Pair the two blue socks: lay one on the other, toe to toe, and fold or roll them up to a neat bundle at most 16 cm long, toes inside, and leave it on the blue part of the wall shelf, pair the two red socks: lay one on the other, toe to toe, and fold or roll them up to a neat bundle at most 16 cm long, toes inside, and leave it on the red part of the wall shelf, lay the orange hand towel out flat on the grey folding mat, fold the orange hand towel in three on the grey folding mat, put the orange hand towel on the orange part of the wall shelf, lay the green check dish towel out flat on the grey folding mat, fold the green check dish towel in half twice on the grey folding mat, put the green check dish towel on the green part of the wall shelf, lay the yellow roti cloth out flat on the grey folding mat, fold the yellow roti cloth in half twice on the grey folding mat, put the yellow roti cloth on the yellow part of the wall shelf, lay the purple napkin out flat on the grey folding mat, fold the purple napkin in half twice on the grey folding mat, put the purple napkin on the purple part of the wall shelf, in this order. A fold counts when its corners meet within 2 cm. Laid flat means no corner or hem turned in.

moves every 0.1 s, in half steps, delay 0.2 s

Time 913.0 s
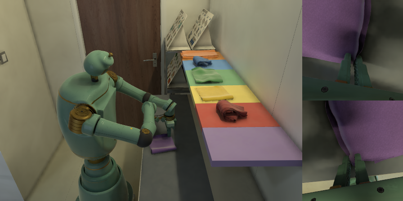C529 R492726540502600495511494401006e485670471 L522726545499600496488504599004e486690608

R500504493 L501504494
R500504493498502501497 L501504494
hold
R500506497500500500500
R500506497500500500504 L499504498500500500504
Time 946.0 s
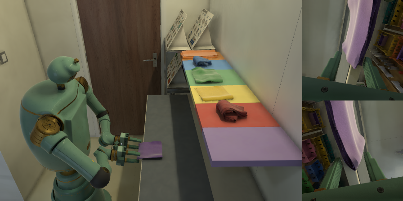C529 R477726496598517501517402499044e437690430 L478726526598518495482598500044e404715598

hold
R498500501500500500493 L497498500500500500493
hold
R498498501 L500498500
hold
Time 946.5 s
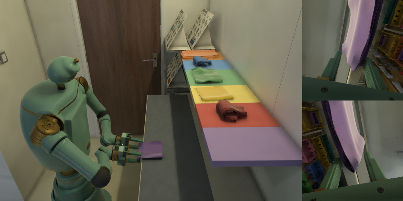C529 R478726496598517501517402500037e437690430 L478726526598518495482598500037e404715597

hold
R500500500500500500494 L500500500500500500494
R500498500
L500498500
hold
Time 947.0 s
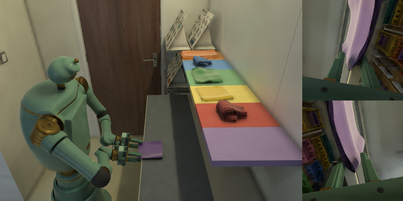C529 R478726496598517501517402500031e437690430 L479726526598518495482598500031e404715597

hold
R499500498499500498494 L499498498500500500494
hold
R500498500500500500500 L498500501
R500498500500500500493 L500500503500500500493
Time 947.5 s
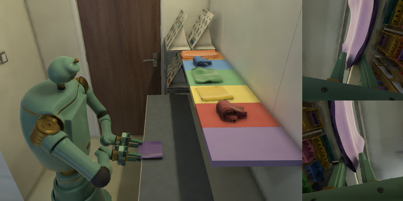C529 R478726496599517501517401500025e437690429 L479725525598518495482598500025e404715597

hold
R498500501 L500498500
hold
hold
R500498500500500500494 L499498498500500500494
hold
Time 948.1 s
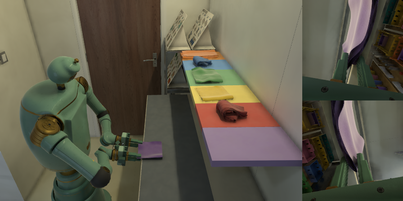C529 R478726496599517501517401500018e437690430 L479725526598518495482598500018e404715598

R502498499
hold
L500500500
R500498500500500500496 L500500500502500499495
L500500500502500499504
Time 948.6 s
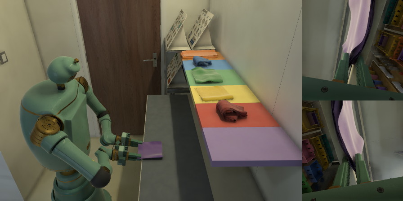C529 R478726496599517501517401500012e437690429 L479725525598518495482598500015e404715597

R497498500500500500497 L498500501500500500504
L498498501
R500502500501500502504 L500498500500500500504
R500502500
L500500500500500500504
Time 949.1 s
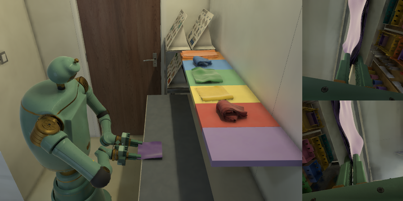C529 R478726496599517501517401500007e437690429 L479725526598518495482598501011e404715597

R498498501500500500497
L498498501
hold
R499500498 L500498500
hold
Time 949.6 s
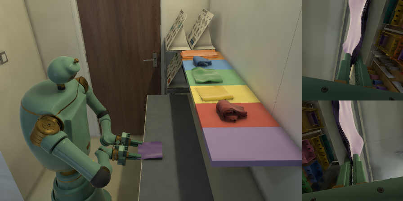C529 R478725496599517501517401500004e437690429 L479725526598518495482598501010e404715598

hold
hold
hold
R501476502 L502474499e510496503
R506450501500500503500 L504450499500500503500
R510438500501500504500e516470488 L507440500
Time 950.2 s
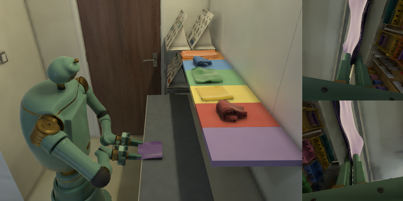C529 R478723496598517502517402500004e438689429 L479723525598518495482598501010e405714598

R512436499500500503500 L510438497500500503500
R516432501500500503500 L515434497501500504500
R521428502501500504500e517466493 L519430499501500504500e527494483
R526426501500500503500 L523426498500500503500
R527426500500500503500 L528422497500500503500
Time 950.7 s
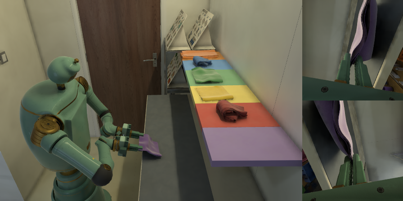C529 R482705496598522502522402500004e442680425 L482705525597522495478597501010e410713595

R526424499500500503500e518458494 L528418497501500504500
R524422500500500503500 L526416499e541486461
R526418499500502503500 L527416500498498501500
R526416496 L527416500498498501500
R528414497501500502500e514446495 L528416497501500502500e545474450
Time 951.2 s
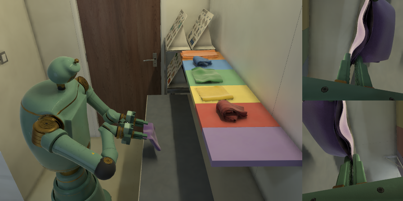C529 R490681496597525501525403500004e447669424 L491681525596526495474597501010e421710585

R530412501 L528414497501500502500
R528412502500500503500 L530414501500500503500
R526414501e511444502 L530418503
R526414501501500502500 L532416504
R527412503 L532414504501500502500e547446456
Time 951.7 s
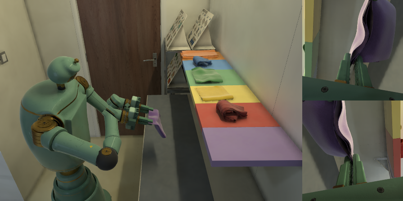C529 R498660496596527501527404500004e450654424 L499660525596528495472596501010e433701570

R528412502500500503500 L527414500500500503500
R526412501 L524416495
R524410500 L524412495
R523414498 L525412497500500500500
R525416497 L526416499
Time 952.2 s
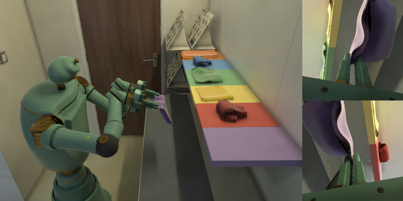C529 R505636496596529501529404500004e452640426 L507636524595530495470595501010e445685557

R525416497 L526418501e529426486
R523414498500498500500 L521418502
R519414499 L517416503500500500500e527416507
R519418499 L516418501
R522424499 L515422504
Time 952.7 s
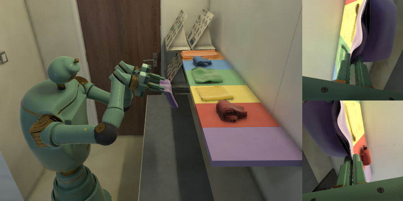C529 R513612495595530502530405500004e451627430 L514613524595531495469595502010e453663553

R523426501500500500500 L516424501
R520426500 L514426499
R516428501 L514428502
R514430499 L517432503
R512436499 L516434506
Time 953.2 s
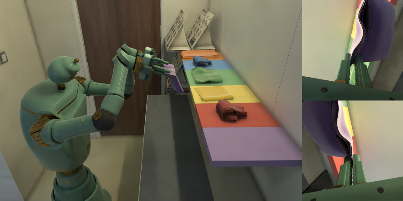C529 R519592496595531502531405500004e450616438 L519592524595531495469595502010e455642552

R509446499 L511440505
R504468499 L505462504
R500490500 L501486502
L500498500500498500500
hold
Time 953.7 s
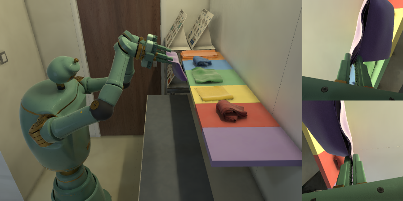C529 R521581495595530502530405500004e448610443 L522580525595531495469595501010e454629553

L498498501500500500500
hold
R498498501501500502500
hold
hold
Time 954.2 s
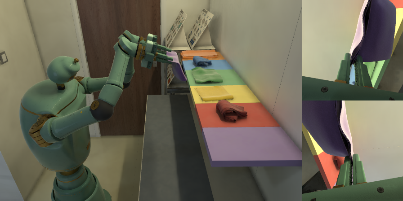C529 R521581495595531502531405500004e448610443 L522580525595531495469595501010e454629553

hold
R497500500
hold
hold
hold
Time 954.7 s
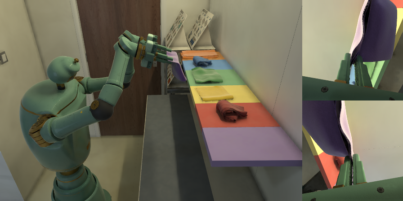C529 R521581495595531502531405500004e448610443 L522580525595531495469595501010e454629553

hold
hold
hold
hold
hold
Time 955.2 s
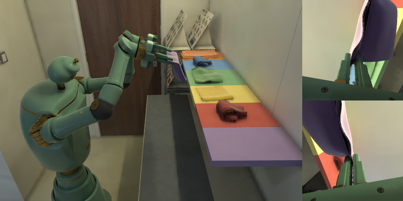C529 R521581495595531502531405500004e448610443 L522580525595531495469595501010e454629553

hold
hold
hold
hold
hold
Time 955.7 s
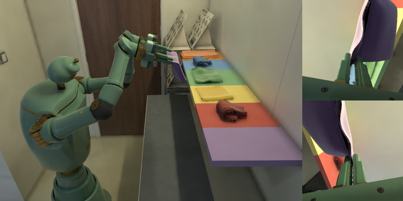C529 R521581495595531502531405500004e448610443 L522580525595531495469595501010e454629553

B501499500
B502497498
B505495497
B508493495
B510491493
B512489492
R499498498 B514487491
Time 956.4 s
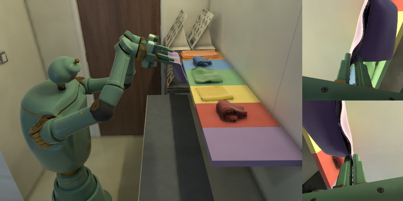C529 R523581491595531501531405500004e450610439 L524580520595531494469595502010e458629549

B516485490
B517483489
B519482488
B521481487
B521480486
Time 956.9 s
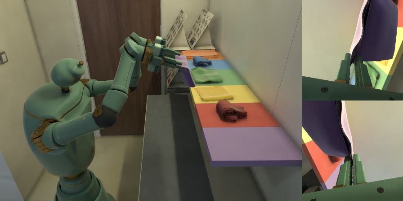C529 R531581476595531497531405498004e456610426 L533580506595531490469595503010e468629536

B522479485
B522479485
B523478486
B523478486
B522479485
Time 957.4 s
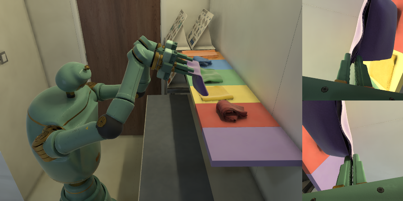C529 R541581453595531491531405496004e463610409 L545580482594531485469595505010e481629518

B521480486
B521480487
B520481487
B518483488
L498500501500500500504 B516485489
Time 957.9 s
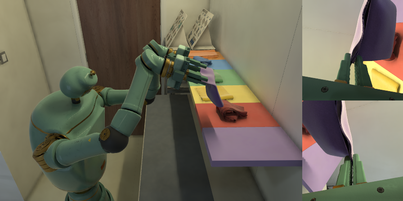C529 R549581434594531487530405495004e468610392 L554580463593531480469595506010e492629500

B515486490
B513488492
B511490493
B509492494
B506494496
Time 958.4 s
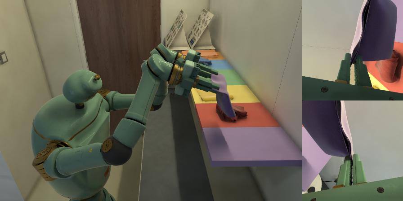C529 R554581418594531483530405494004e472610381 L560580447592531477470595508009e500629487

B503496498
hold
hold
hold
hold
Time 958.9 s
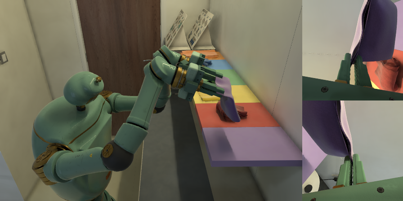C529 R555581414593531482530405493004e472610378 L562580443592531476470595508009e501629485

hold
L497498500
hold
hold
hold
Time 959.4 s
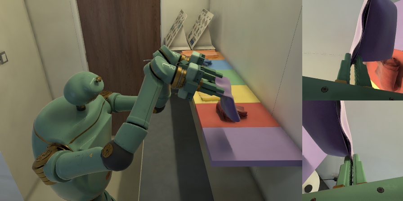C529 R555581414593531482530405494004e472610378 L562580443592531476470595508009e501629485

hold
hold
R515498490500498497500 L511500492500498497500
R529500479499496496500 L526502481498496494500
R537504473498494494500 L532506477497494492500
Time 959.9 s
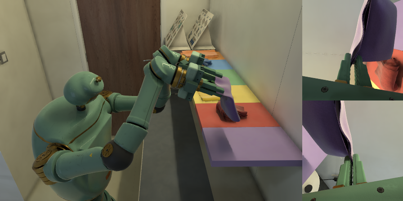C529 R555581414594531482530405494004e472610378 L562580443592531476470595508009e501629485

R540508476499494491500 L532508477497494492500
R541510475499494491500 L532510477499494491500
R541514475499494491500 L534512478499494491500
R542516477499492491500 L536514479499494491500
R542520480497492490500 L539518482499494491500
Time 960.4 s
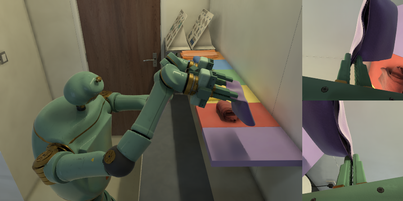C529 R567583407596525487524403496004e474616375 L571583436595525481476597505009e501628485

R540524484500494490500 L537522486497494492500
R539528486501496492500 L535524487497496492500
R539530489500496493500 L532528489499498491500
R536534492499496491500 L530532493500496493500
R534536493500496493500 L528538495498496494500
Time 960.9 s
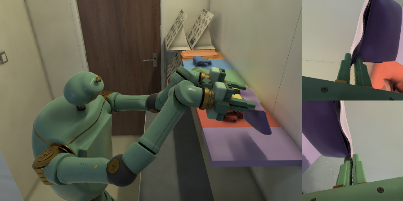C529 R579590402598517492517401498004e476623374 L582589431598517486483599502009e501630485

R529536492498496494500 L525540494498498494500
R524538495499496496500 L523538498500498493500
R520534498501498494500 L519532499499496496500
R512518499 L510518500
R501504502
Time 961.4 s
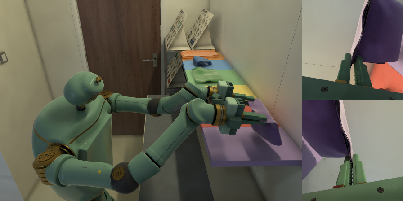C529 R588600400599511496511401499004e477630373 L590600430599511489489599501009e502636485

R497498502
L498498501
hold
hold
hold
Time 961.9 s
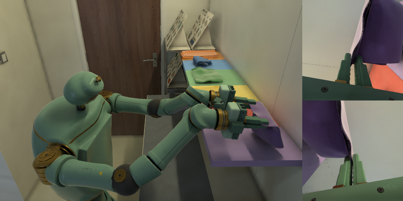C529 R589602400599510496510401499004e477631373 L591601430599511490489599500009e502636485

hold
L496498501
R497496500
L498498501
hold
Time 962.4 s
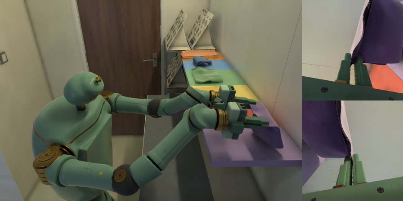C529 R589602400599510496510401499004e477631373 L590601430599511490489599501009e502636485

hold
L498498501
hold
hold
hold
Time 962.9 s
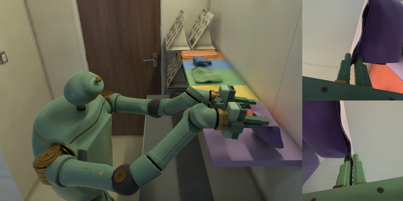C529 R588602400599510496510401499004e477631373 L591601430599511490489599500009e502636485

hold
hold
hold
hold
R494508502 L496508501
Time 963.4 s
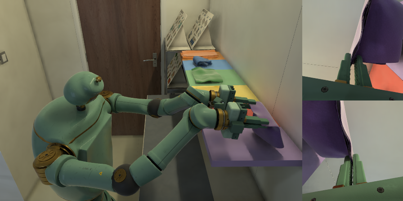C529 R588602400599510496510401499004e477631373 L591601430599511490489599500009e502636485

R491518504500500503500 L491516501501500502500
R487522502 L487520502501500504500
R482520503499498506500 L482520503499500506500
R477516502500498507500 L475518503500500507500
R472512503501500509500 L470516502501500509500
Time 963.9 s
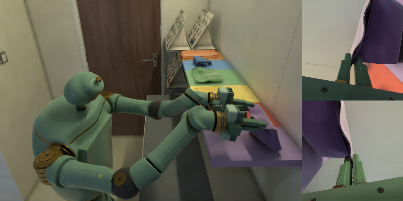C529 R586607400599513496513401499004e477634370 L588606430598514489486599501009e503641486

R470516502500500510500e490498480 L468518501501500509500
R470520502501500512500 L470518502503500510500
R474518501501500512500 L472518503501498512500
R477516502501500512500 L475516503501498512500
R478516504500500510500 L477516502501500512500
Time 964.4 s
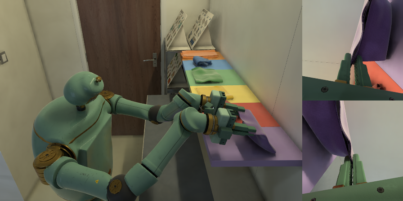C529 R579611401598521496521402499004e474634365 L581610431597522489478598502009e502647485

R481514501500500510500 L480512502501500509500
R488508501 L488506501
L496502501
hold
R498498501
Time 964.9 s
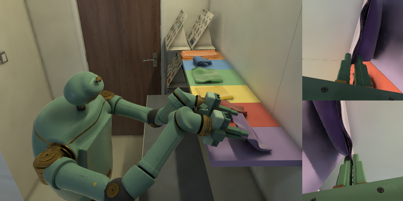C529 R574615401596529497529404498004e473635363 L576614431595529490471596503009e501649483

hold
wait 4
R491506501500500503500 L490506500500500503500e501502502
R482514503500500507500 L483514500500500507500
R477520502500500507500 L478516501501500509500
R476522500500500507500 L478518501500500507500
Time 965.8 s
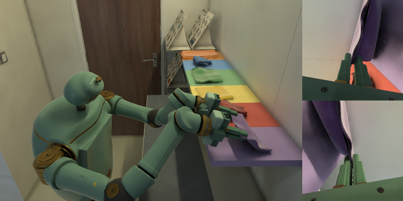C529 R573616401595530497530405499004e473635363 L575615431595531490470595503009e501650483

R474522501500500507500 L477520502500500507500
R474522504500500507500 L477522502e497518500
R474520504500500500500 L474522501500500497500e503524515
R474518504499500491500 L475520503499500491500
R477518502499500488500 L480520502497500490500
